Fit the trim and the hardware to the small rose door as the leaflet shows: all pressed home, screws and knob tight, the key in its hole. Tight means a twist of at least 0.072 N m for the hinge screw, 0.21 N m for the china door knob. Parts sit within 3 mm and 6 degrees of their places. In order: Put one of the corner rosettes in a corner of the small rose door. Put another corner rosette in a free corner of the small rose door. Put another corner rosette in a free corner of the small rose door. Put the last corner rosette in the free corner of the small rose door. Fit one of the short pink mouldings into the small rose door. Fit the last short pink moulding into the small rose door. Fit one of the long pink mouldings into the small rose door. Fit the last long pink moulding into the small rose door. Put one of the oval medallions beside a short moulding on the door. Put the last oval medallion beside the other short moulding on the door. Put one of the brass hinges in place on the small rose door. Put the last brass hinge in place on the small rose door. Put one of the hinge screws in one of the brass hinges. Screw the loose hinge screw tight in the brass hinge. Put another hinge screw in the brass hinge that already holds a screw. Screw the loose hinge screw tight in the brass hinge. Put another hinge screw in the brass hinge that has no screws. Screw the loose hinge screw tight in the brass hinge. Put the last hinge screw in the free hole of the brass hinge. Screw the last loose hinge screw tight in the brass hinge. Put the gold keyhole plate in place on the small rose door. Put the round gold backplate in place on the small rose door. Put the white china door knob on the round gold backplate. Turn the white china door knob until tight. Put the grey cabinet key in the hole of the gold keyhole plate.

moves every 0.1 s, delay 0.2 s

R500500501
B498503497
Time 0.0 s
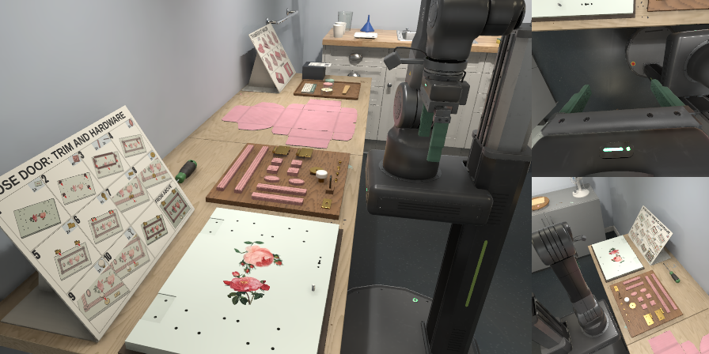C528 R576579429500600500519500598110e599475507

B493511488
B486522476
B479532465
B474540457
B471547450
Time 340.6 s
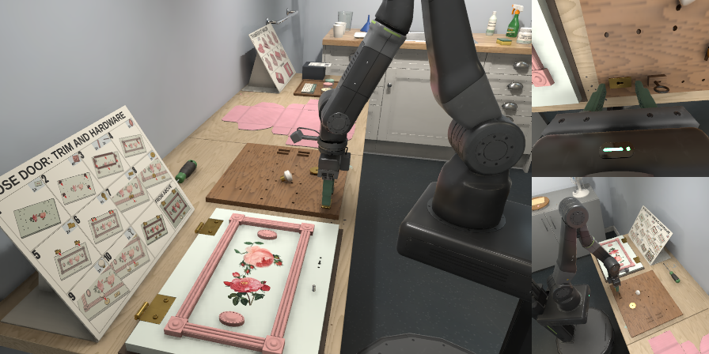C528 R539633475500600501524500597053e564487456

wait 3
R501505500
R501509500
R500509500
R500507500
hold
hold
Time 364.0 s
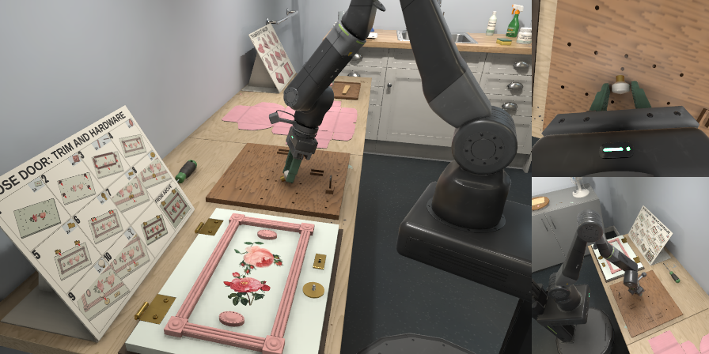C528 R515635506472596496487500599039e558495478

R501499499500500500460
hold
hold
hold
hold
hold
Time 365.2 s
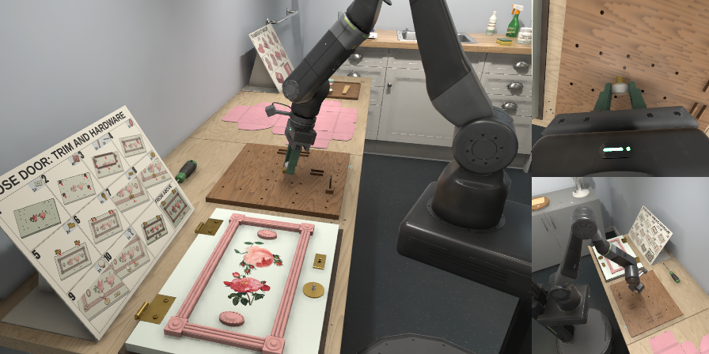C528 R516625502482598497487501599030e565489471

R504496449500501487500
R504498448500501487500
R504499449500501487500
R504500449500502487500
R505500448500502487500
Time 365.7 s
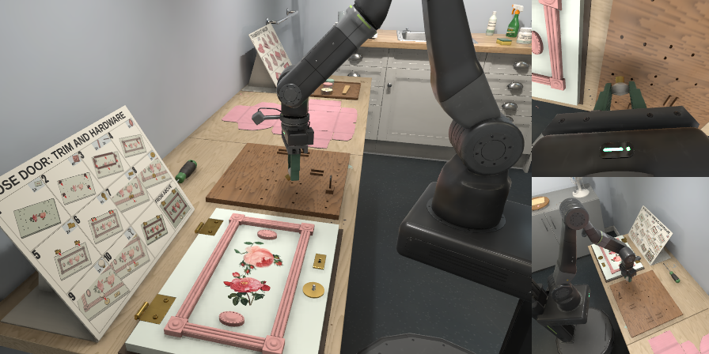C528 R518621476506600499490502599030e564487456

R505499448500501487500
R504499449500501487500
R504499449499501487500
R504499448499501487500
R504499448500502487500
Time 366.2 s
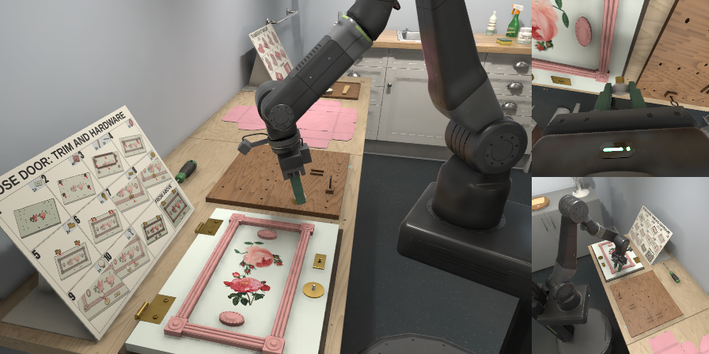C528 R520621447531595500493502600030e558491441

R504499449500502487500
R504499449500501487500
R504498448500501487500
R504499448500502487500
R504503449500502487500
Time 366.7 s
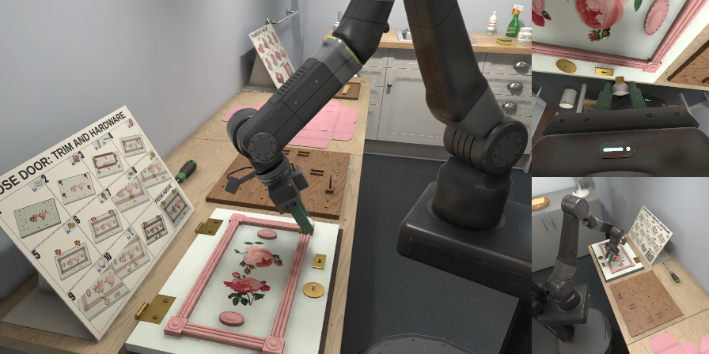C528 R522620419553585502495501600030e551499425

R503507452500501487500
R503512462500501487500
R503516474500502489500
R502513486499502492500
R501508496499501495500
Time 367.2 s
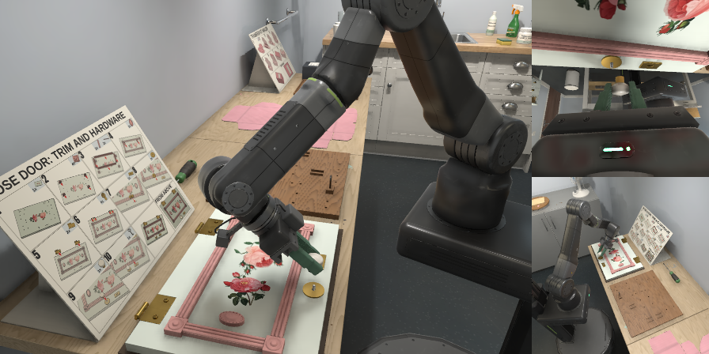C528 R524625396571570503497499600030e542514411

R501503500
hold
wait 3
R500500501
hold
hold
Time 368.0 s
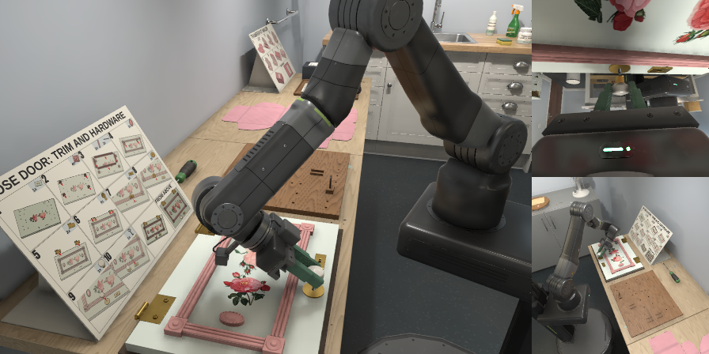C528 R524627395574567501498500600030e540517410

R501499501
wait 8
R502501501
R502503501
R501504501
R501503500
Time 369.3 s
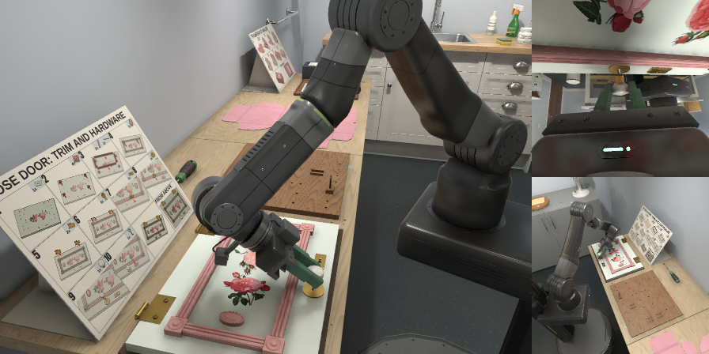C528 R525628395574567501498500600030e539517410

R501503500
R501504500
R501503501
R501502501
hold
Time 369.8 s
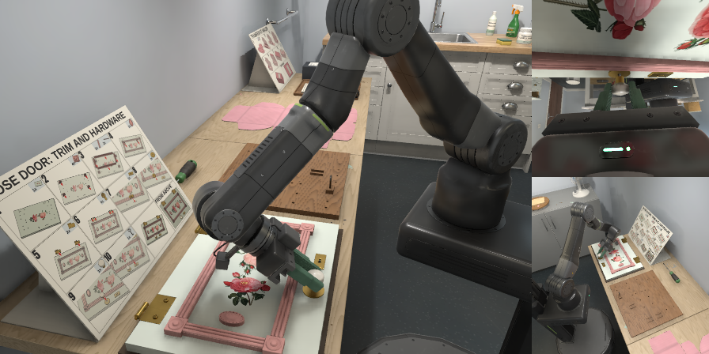C528 R525630395574567501498500600030e539519409

hold
R501500501500500500514
R501499501500500500511
hold
hold
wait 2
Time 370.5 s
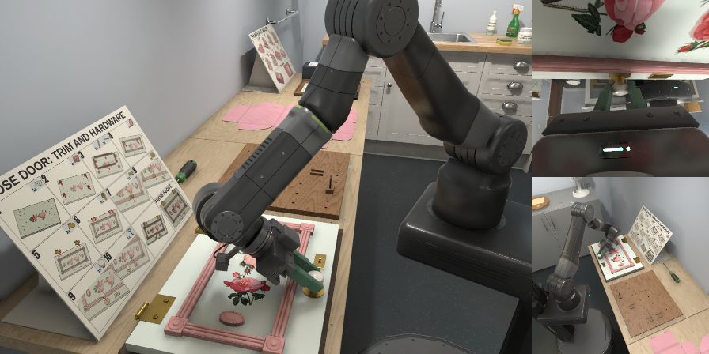C528 R524630395574567501498500600030e539519409

hold
R500499500
R497496500
R493493500
R487487500
R484484500
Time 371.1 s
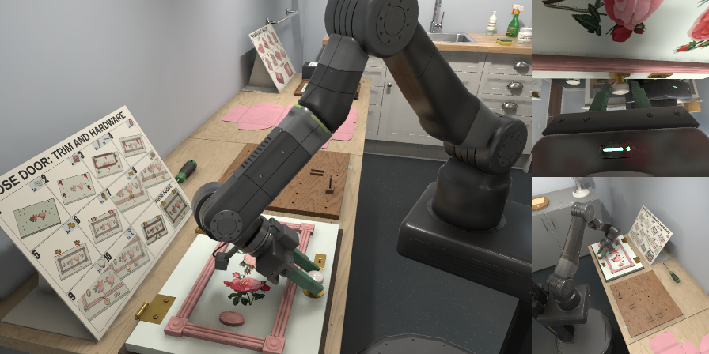C528 R523629395574567501498500600041e538519410

R491489500499499502500
R500496500499498505500
R505497501498498509500
R506497501496497513500
R506497501496495516500
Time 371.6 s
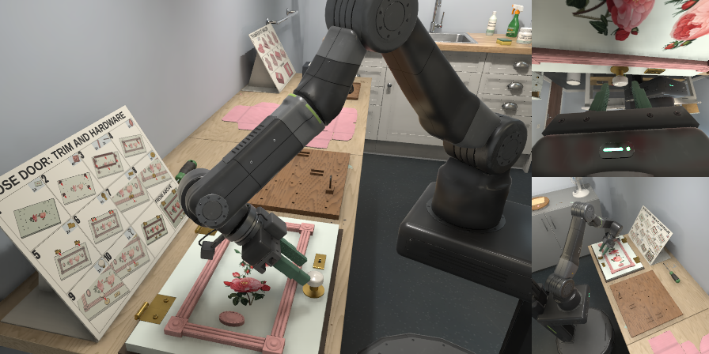C528 R519624395571571502496501600041e541515411

R505497500496494517500
R505497500496494518500
R505497500497495518500
R506497501497494517500
R505498501497494517500
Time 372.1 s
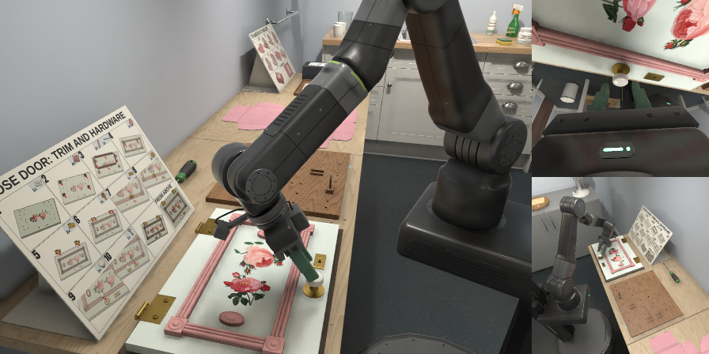C528 R521623395545589501486506599041e556501414

R505500500498494518500
R504502501499494518500
R502504501499494517500
R499505501499494515500
R499503500499496510500
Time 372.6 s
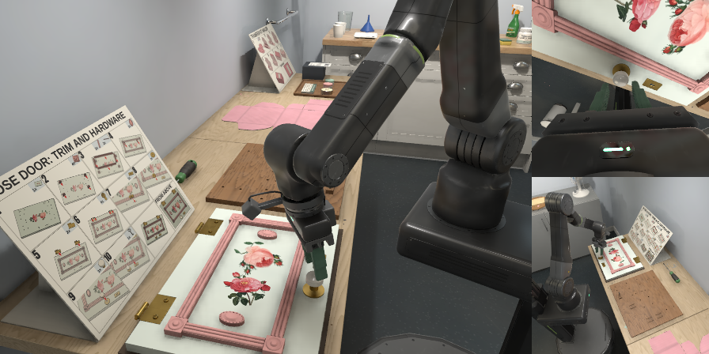C528 R523624395514599501472503596041e569492416

R500501500500498506500
R500500501500499503500
hold
hold
hold
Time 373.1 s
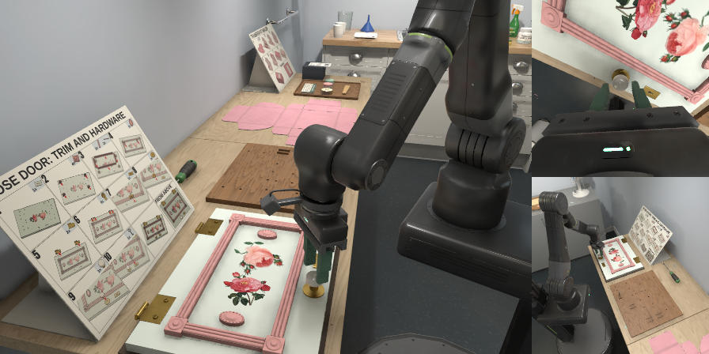C528 R523625395500600500467500594041e572490416

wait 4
R500500501500493500496
R500501501500486500500
R501501501500484500500
R501500500500484500506
R500500500500484500500
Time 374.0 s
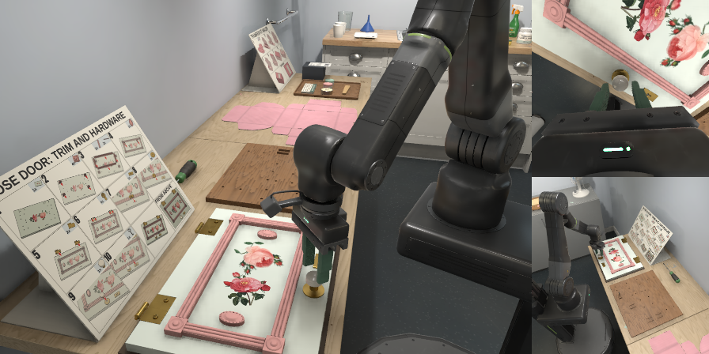C528 R523625395500600500454500589041e572491415

R500501501500484500500
R501501501500484500500
R501501501500484500500
R500500501500484500500
R500500501500484500500
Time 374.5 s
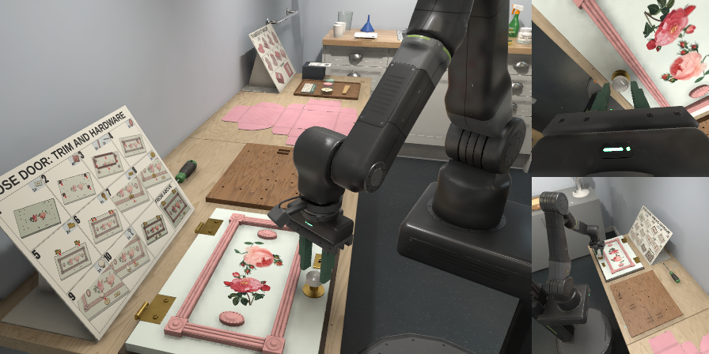C528 R523626395500600500429500570037e571491415

R501501501500484500500
R501501501500485500500
R501500500499491500500
hold
hold
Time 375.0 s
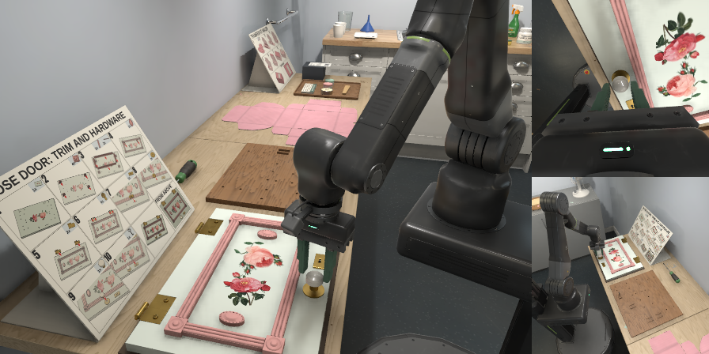C528 R523627395500600500412500547037e571491415

R500500501500493501500
R500501501500486501500
R500501501500484500500
R500500501500484500500
R501500501500484500500
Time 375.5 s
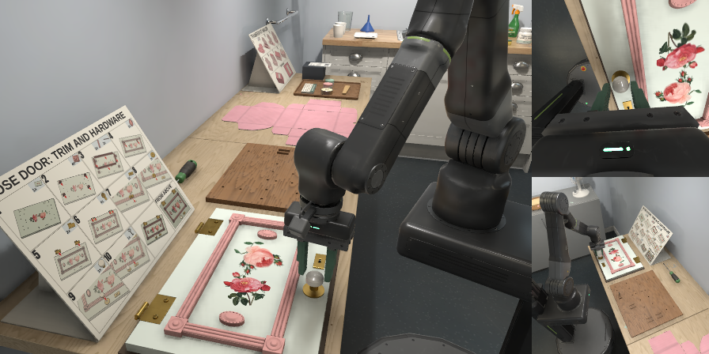C528 R523627395499600500406500533037e571491415

R501501501500484500500
R501501501500484500500
R500501501500485500500
R500501501500485500500
R500500500500484500500
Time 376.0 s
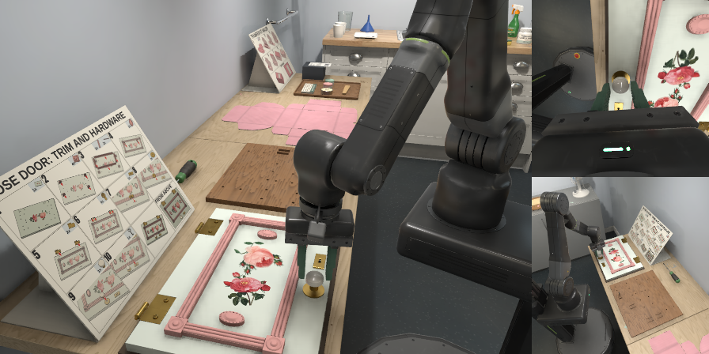C528 R523627395500600500400500503037e571492414

R501500500500484500500
R501501501500484500500
R501501501500484500500
R500501501500484500500
R500500501500484500500
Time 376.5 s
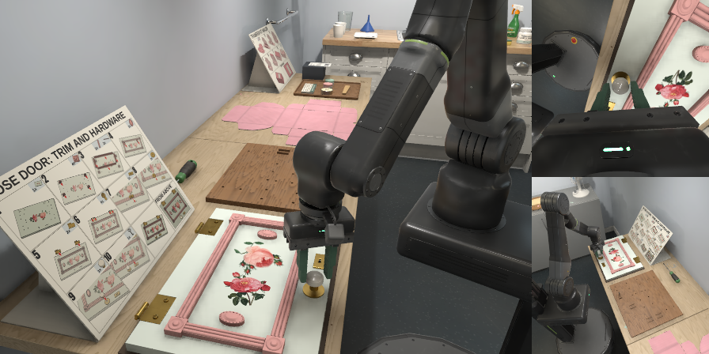C528 R523628395500600500404500472037e570492414

R501500501500484500500
R501500501500484500500
R500501500500484500500
R500501500500484500500
R501501501499484500500
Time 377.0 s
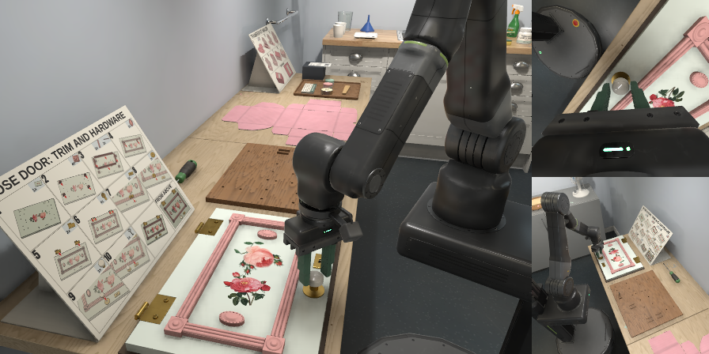C528 R523629395500600500417500444037e570492414

R501500501499484500500
R500500501500485500500
R500501501500485501500
R501501501500484501500
R501500501500484500500
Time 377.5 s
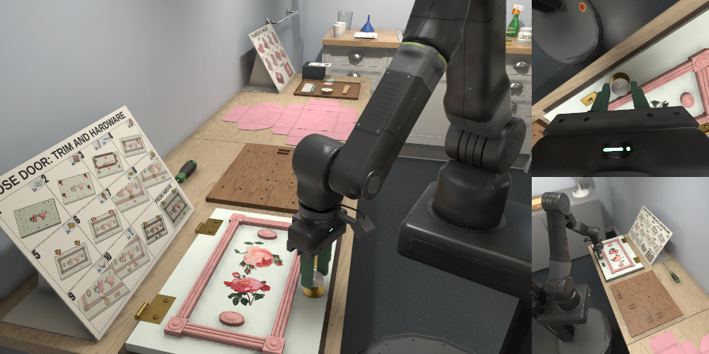C528 R523629395500600500438500421037e569493413

R500500500500484500500
R500501500500484500500
R501501501500484500500
R501501501500484500500
R501500501500485500463
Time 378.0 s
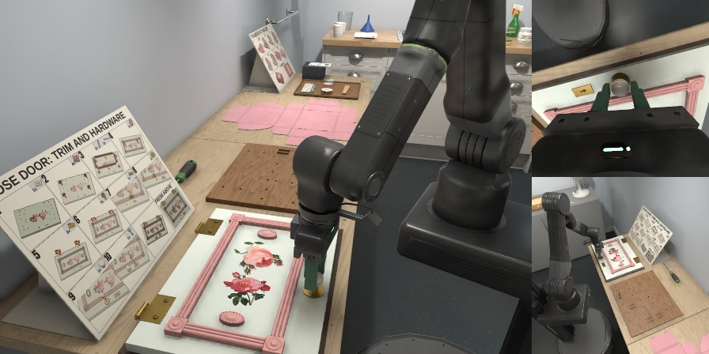C528 R523630395500600500466500406037e569493413

R500500501500488500500
R500500501500496500500
R500500501500518500500
R501499500500539500500
R501499501499549500500
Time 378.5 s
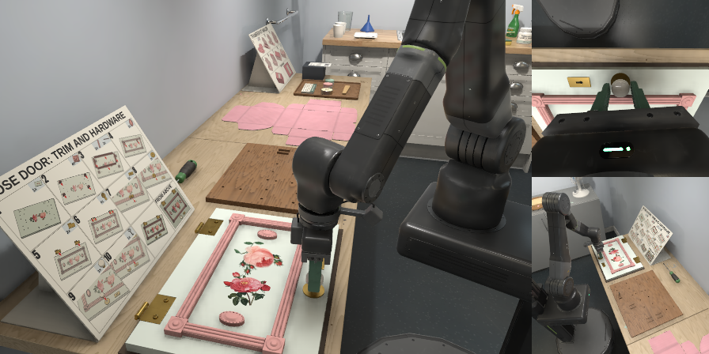C528 R523630395500600500480500402031e569493413

R501499501499551500500
R501499501500550500500
R501499500500550500500
R501499500500551500500
R501499500500551500500
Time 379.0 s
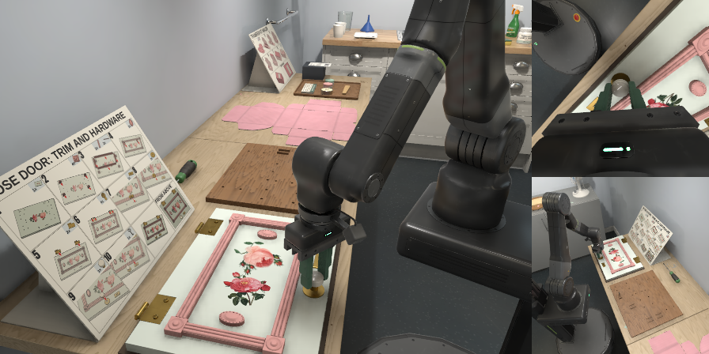C528 R523630395500600500410500457029e569493413

R500499501500550500500
R500500501500550500500
R500499501500550500500
R500499500500550500500
R500499500500551500500
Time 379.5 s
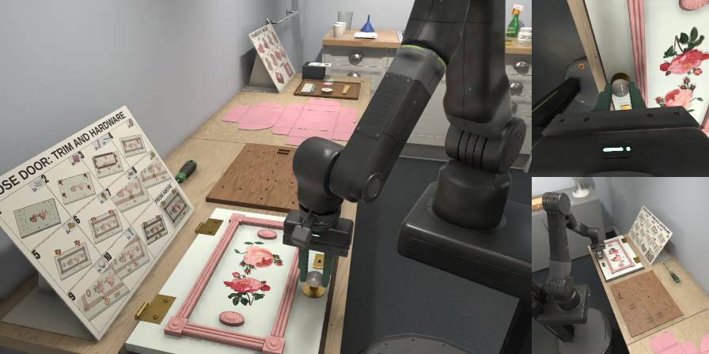C528 R523630395500600500414500550029e569493413

R500499501500551500500
R500499501500550500500
R500499501500550500500
R500499501500551500500
R500499501500551500500
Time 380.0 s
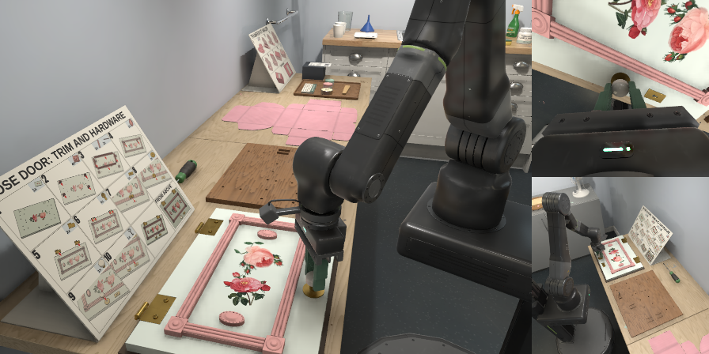C528 R523630395500600500493500600029e569493413

R500499501500550500500
R500499501501550500500
R500499501501551500500
R500499501500551500500
R501499501500550500500
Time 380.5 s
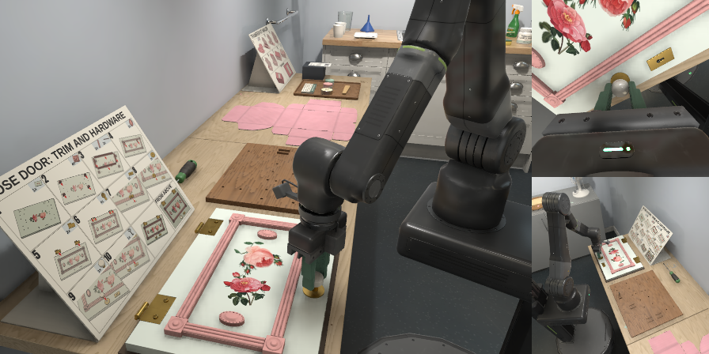C528 R523630395500600500579500562029e569493413

R501499501500550500500
R501499501500550500500
R501500501500547500515
R501499501500532500507
R501499501500515500500
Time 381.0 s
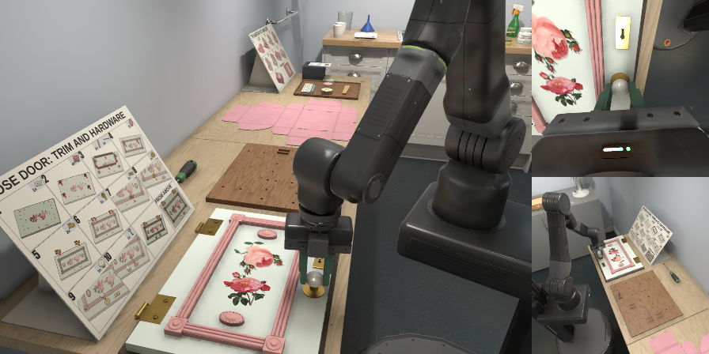C528 R523631395500600500596500471029e569493413

R501499501500505500500
R500500501
hold
hold
hold
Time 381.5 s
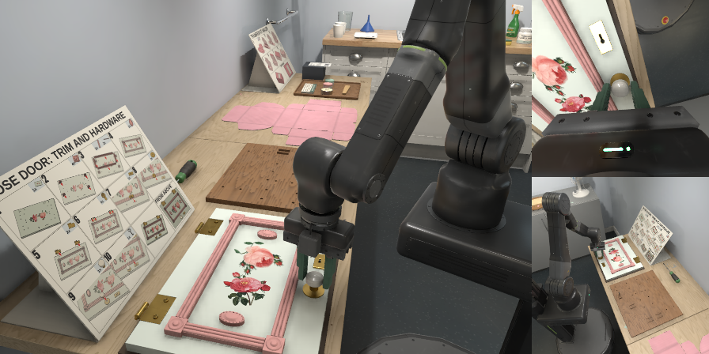C528 R523631395500600500587500451036e569493413

hold
R501499500500479500500
R501499500500457500500
R501500501500450500500
R500500501500450500500
R500499501500450500500
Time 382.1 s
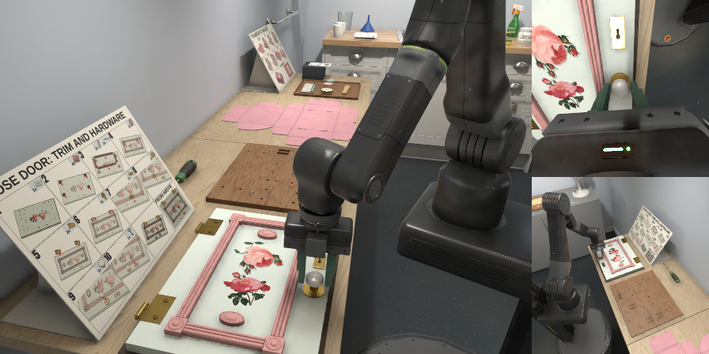C528 R523631395500600500600500500036e569493413

R500499501500449500500
R501500501500449500500
R501500501500450500500
R500499500500450500500
R500499500500450500500
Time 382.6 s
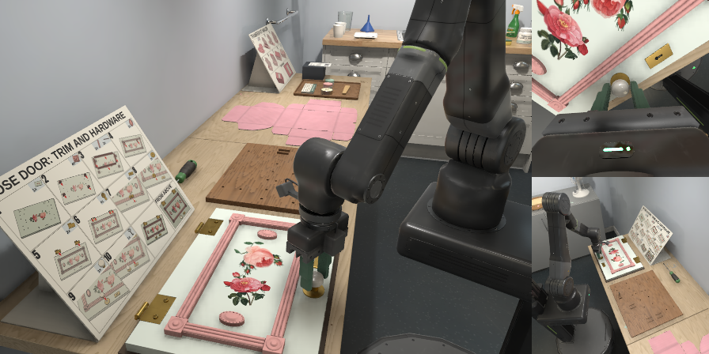C528 R523631395499600500556500583036e569493413

R501500501500450500500
R501500501500450500500
R500499501500449500500
R500499501500449500500
R501499501500450500500
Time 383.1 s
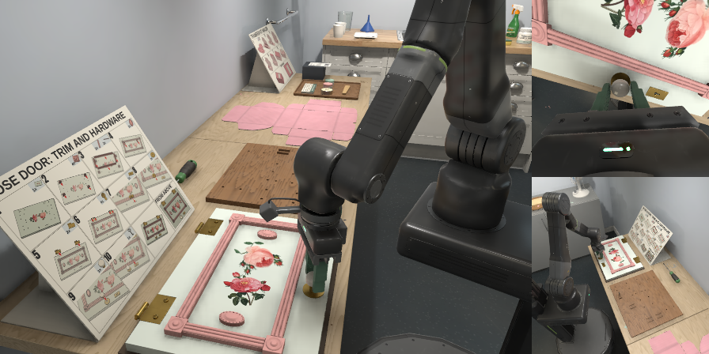C528 R523631395499600500463500593036e569493413

R501500501500450500500
R500500500500450500500
R500500500500450500500
R501499501500450500500
R501499501500449500500
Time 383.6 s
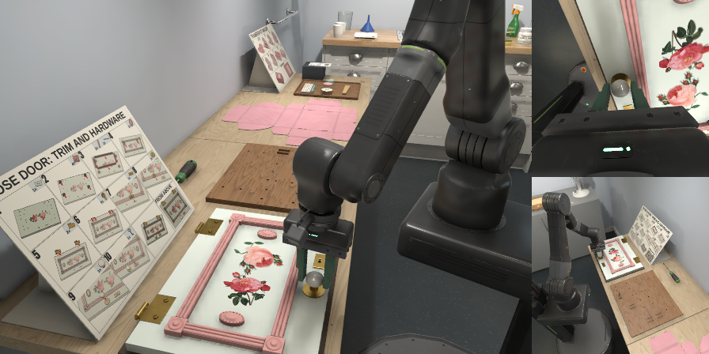C528 R523631395500600499403500523036e569493413

R500499501500449501500
R500500501500450501500
R501500501500450500500
R501500501500450500500
R500499501500450500500
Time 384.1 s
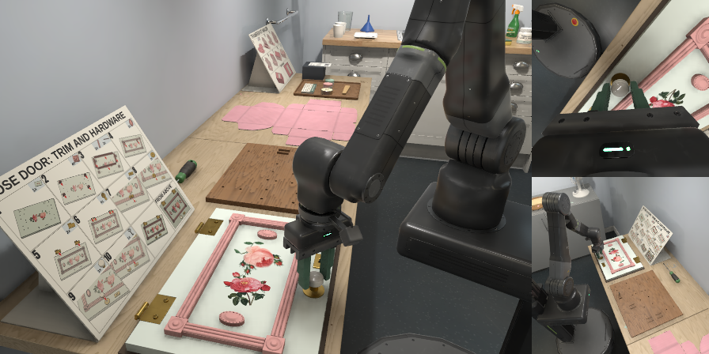C528 R523631395500600500427500432036e569493413

R501499501500453500463
R501500500500468500500
hold
R500499501500516500500
R500499501500540500500
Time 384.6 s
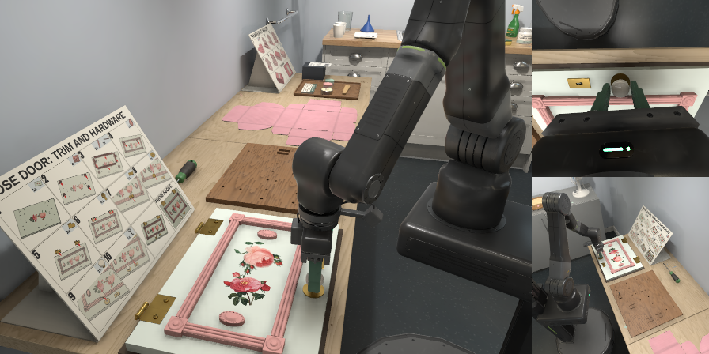C528 R523631395500600500485500401036e569493413

R500499501500549500500
R500499501500551500500
R500499501500551500500
R500499501500550500500
R500499501500550500500
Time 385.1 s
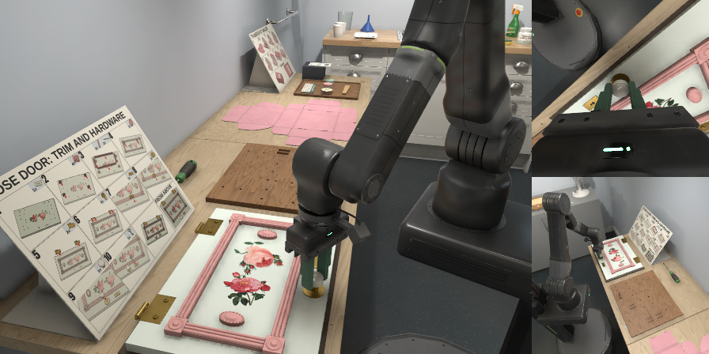C528 R523631395500600500414500449029e568493413

R500499501500551500500
R500499501500551500500
R501499501500550500500
R501499501500550500500
R501499501500551500500
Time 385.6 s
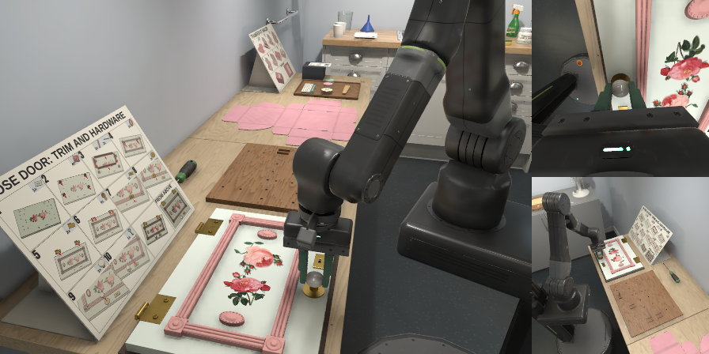C528 R523631395500600499409500542029e569493413

R501499501500551500500
R501499501500550500500
R501499501500550500500
R501499501500550500500
R501499501500550500500
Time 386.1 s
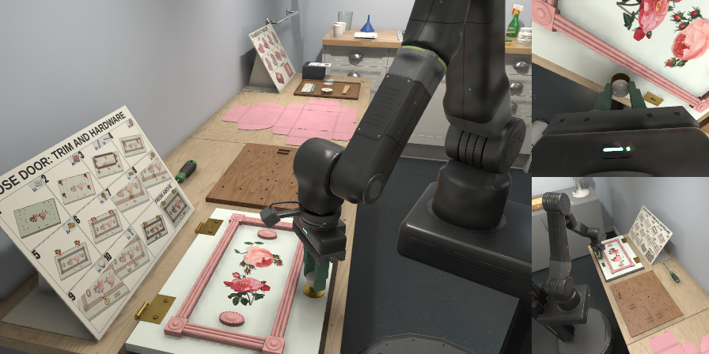C528 R523631395499600500484500599029e569493413

R501499501500551500500
R501499501500551500500
R501499501500550499500
R501499501500550499500
R501499501500551500500
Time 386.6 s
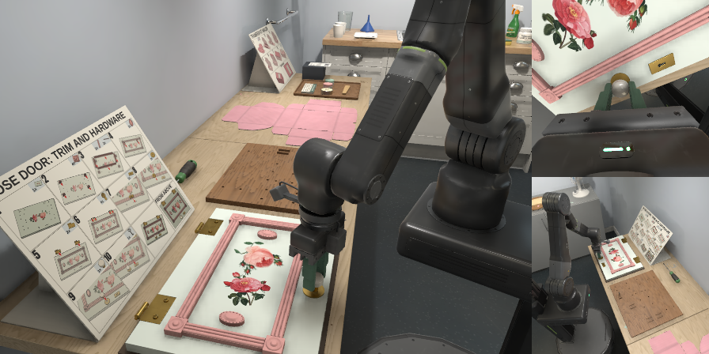C528 R523631395500600500572500569029e569493413

R501499501500551500500
R501499501500550500500
R501499501500550500500
R501499500500548500515
R501499500500532500507
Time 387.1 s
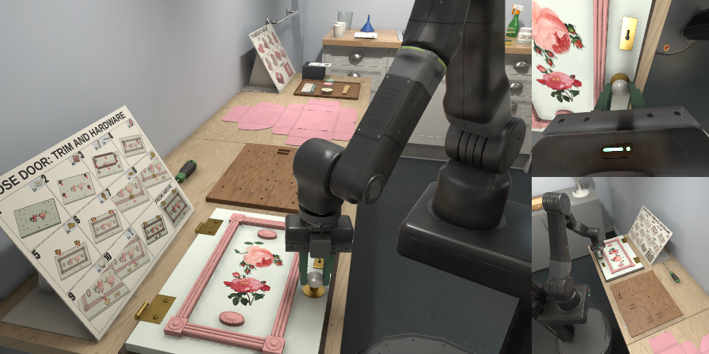C528 R523631395500600500598500480029e569493413

R500499501500514500500
R500499501500505500500
hold
hold
hold
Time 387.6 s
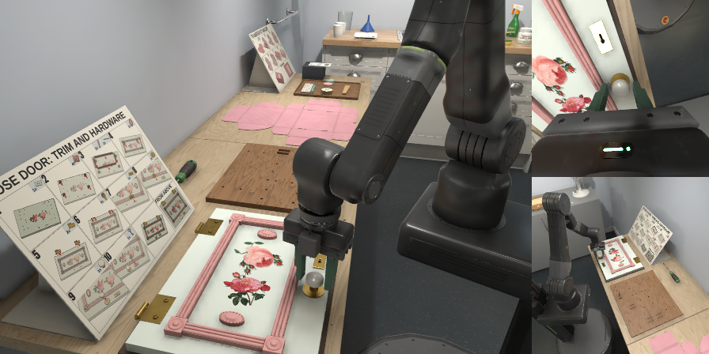C528 R523631395500600500587500450036e569493413

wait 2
R501500500500478500500
R501500500500457500500
R501499501500450500500
R500499501500450500500
R500499501500450500500
